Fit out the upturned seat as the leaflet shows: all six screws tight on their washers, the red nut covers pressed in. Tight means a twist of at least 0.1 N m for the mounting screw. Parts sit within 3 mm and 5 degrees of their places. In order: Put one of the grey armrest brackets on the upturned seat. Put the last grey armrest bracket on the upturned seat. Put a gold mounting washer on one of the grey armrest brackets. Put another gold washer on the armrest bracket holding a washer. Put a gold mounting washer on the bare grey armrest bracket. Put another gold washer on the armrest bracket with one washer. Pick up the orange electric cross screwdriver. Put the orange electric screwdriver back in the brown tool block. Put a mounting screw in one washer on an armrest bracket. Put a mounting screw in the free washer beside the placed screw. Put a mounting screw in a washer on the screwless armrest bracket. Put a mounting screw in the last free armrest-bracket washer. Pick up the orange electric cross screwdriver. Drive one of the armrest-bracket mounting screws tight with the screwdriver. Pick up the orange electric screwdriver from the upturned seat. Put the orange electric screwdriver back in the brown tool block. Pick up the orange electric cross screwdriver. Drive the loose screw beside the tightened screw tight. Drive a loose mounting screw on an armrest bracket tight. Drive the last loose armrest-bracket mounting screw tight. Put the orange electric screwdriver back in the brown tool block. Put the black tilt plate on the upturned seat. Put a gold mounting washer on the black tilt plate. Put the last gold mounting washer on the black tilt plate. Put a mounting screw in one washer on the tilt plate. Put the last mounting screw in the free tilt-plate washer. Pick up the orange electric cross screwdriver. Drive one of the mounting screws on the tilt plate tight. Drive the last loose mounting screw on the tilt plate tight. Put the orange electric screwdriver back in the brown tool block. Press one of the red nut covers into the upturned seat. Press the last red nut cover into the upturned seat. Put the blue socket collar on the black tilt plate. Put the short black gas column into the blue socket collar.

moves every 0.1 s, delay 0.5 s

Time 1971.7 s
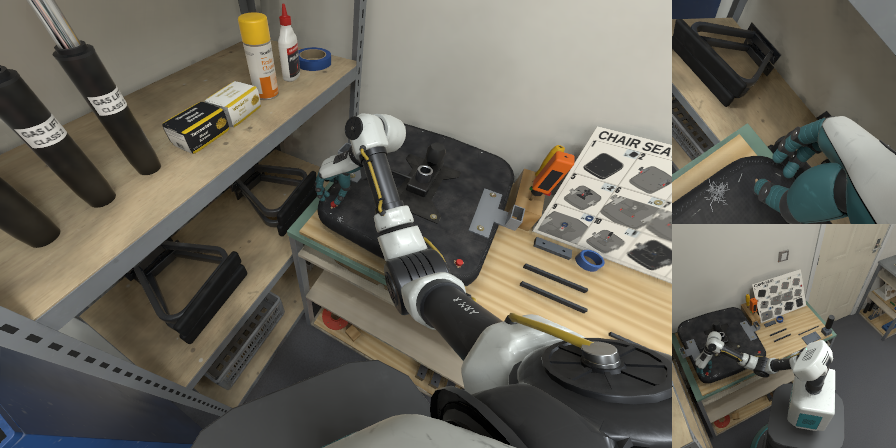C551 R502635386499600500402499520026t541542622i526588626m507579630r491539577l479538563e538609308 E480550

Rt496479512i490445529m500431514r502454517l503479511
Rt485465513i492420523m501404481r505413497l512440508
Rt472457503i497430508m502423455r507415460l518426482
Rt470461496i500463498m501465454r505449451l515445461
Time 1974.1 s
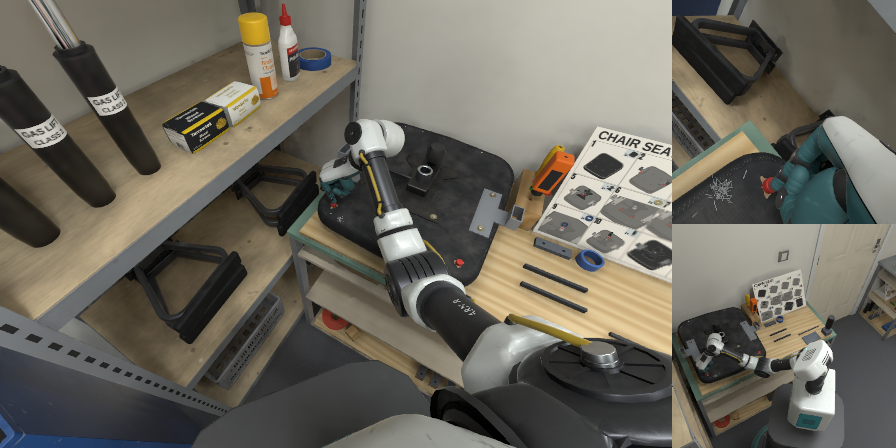C551 R502639386499600500402499520000t521544580i517548625m506543574r490540566l478539560e538610307 E480550

R500501498
R500502498
R500503498
hold
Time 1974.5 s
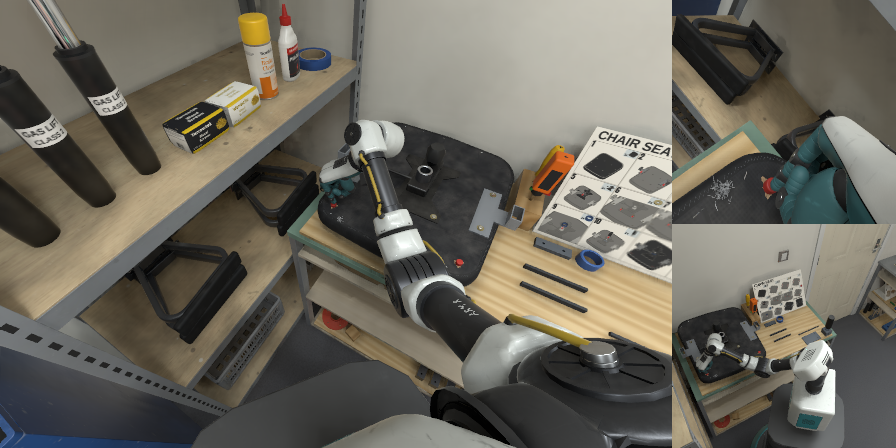C551 R502639386499600500402499520000t521544580i517548625m506543574r490541566l478539560e538610307 E480550

R500504498i500502501
hold
R500505498i499503501
hold
Ri499504501
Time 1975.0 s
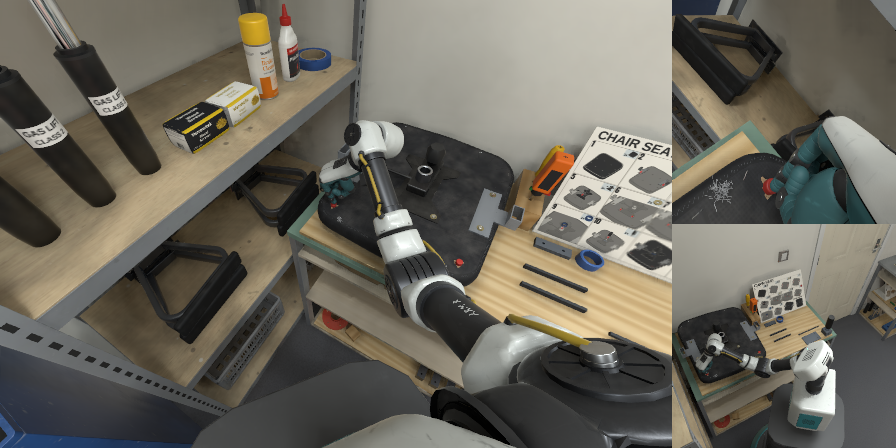C551 R502639386499600500402499520000t521544580i517547624m506543574r490541566l478539560e538610307 E480550

hold
Ri499505502
hold
R501503498
R501497498499502499500
R503488498499504499500i499506502
R509476498500507500500
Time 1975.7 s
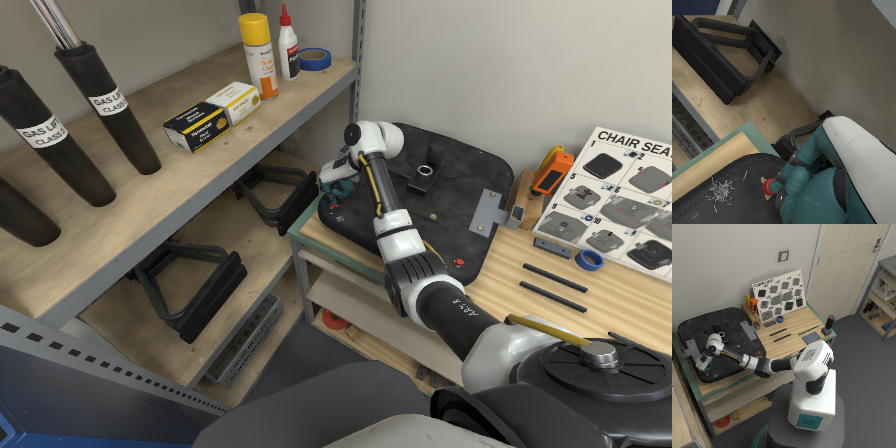C551 R502640386499600500402499520000t521544580i518545624m506543574r490541566l478539560e537610308 E480550

R517468498500509500500i500499500
R530472496500512500500i501496499
R539482496500513500500
R545489496500514500500
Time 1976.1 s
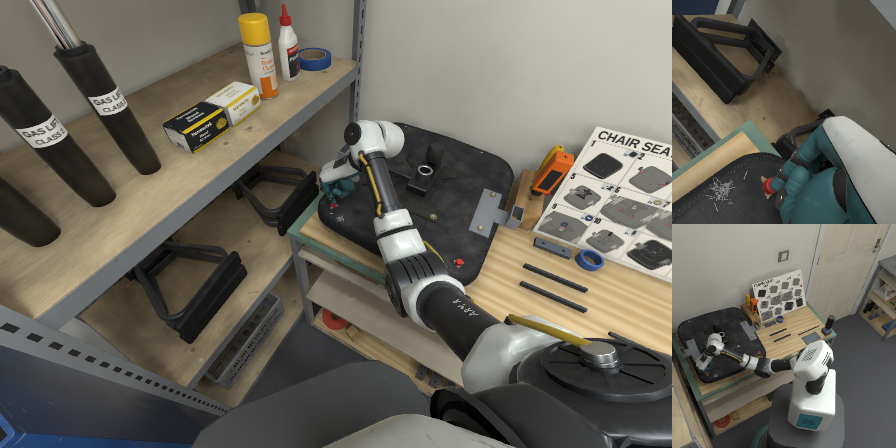C551 R502639386500600499402500522000t521544580i517549625m506543574r490541566l478539560e538610308 E480550

R545493497499514500500
R545495496499514500500
R544496495500514500500
R545496494500514500500
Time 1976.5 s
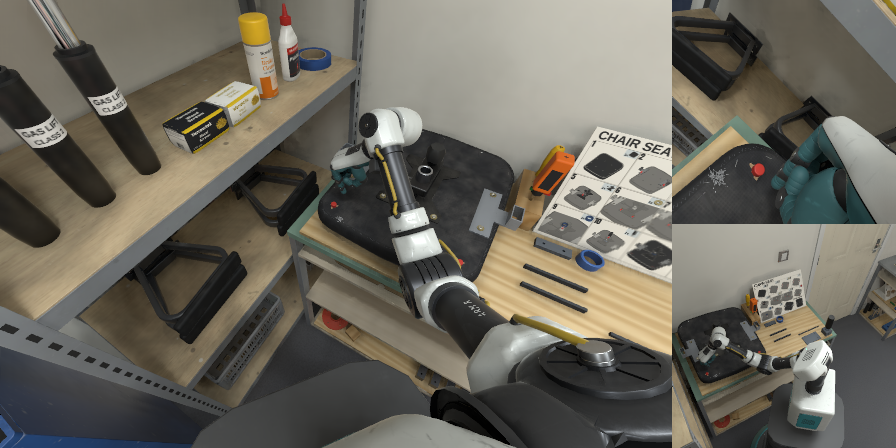C551 R512629385500600500407500535000t521544580i517549625m506543574r490541566l478539560e544611307 E480550

R546497494500514500500
R546496495500515500500
R545496495500515500500
R545496496500515500500
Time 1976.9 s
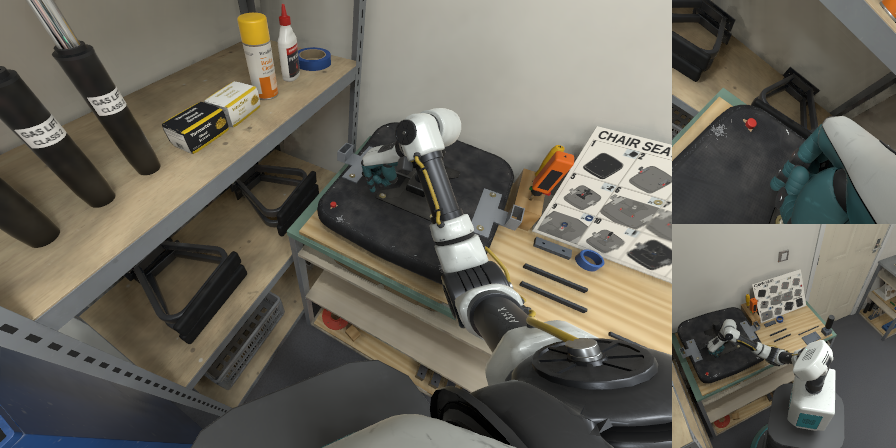C551 R530626384499600499415500553000t521544580i517548625m506543574r490541566l478539560e562611303 E480550

R546497496500516499500
R546498497500517499500
R545500497500517500500
R542499498500515500500
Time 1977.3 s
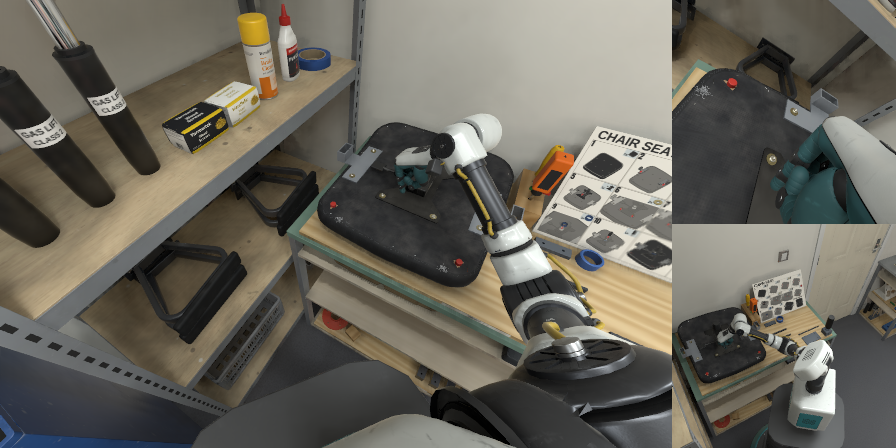C551 R549626382499600499428500570000t521544580i517548625m506543574r490541566l478539560e584606295 E480550

R536498498501513500500
R525498498501510500500
R517498498500507499500e514437502
R508498499e506449507
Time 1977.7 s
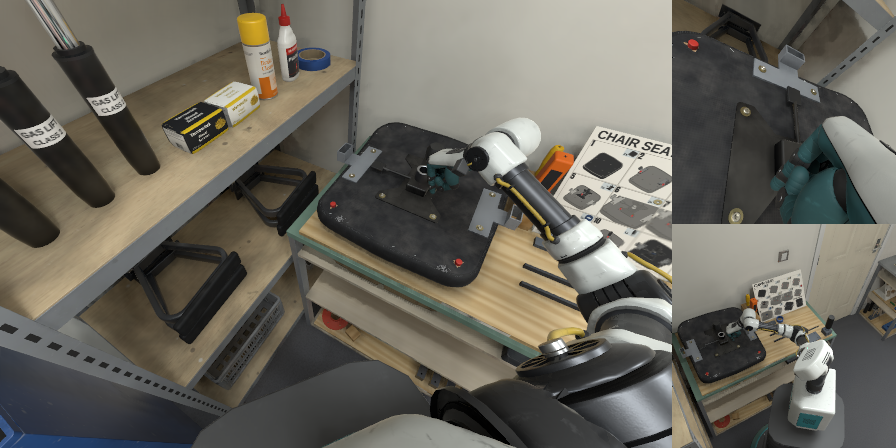C551 R568625381500600499446500584000t521544580i517548625m506543574r490541566l478539560e604593287 E480550

R501498500500501500500e501472506
hold
hold
R500499498
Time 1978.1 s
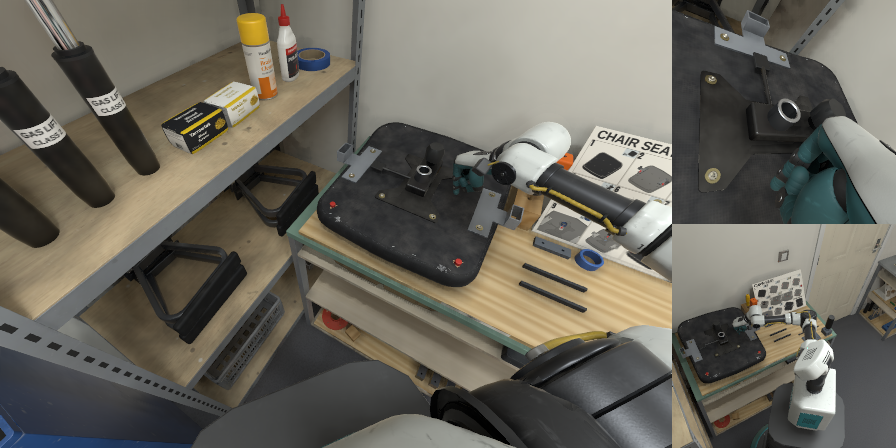C551 R581625381499600500461500592000t521544580i517548625m506543574r490541566l478539560e617569282 E480550

Re500501499
hold
hold
B500499499
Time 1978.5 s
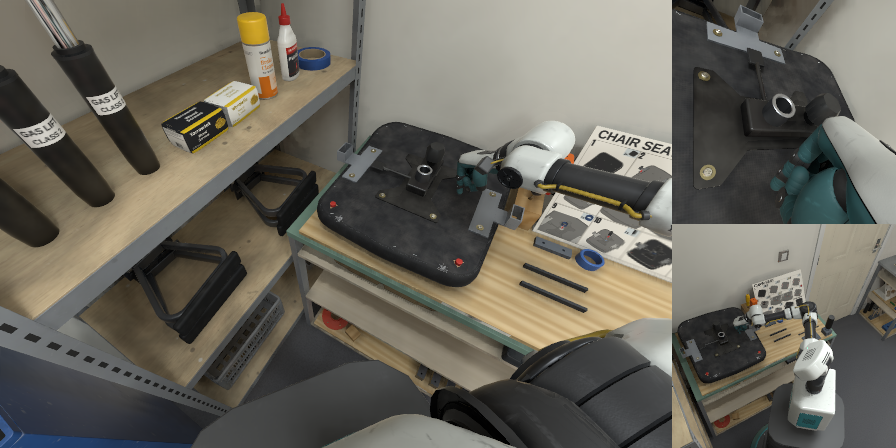C551 R583625381499600500463500593000t521544580i517548625m506543574r490541566l478539560e618555284 E480550

B499495489
B498488472
B496481456
B495476444
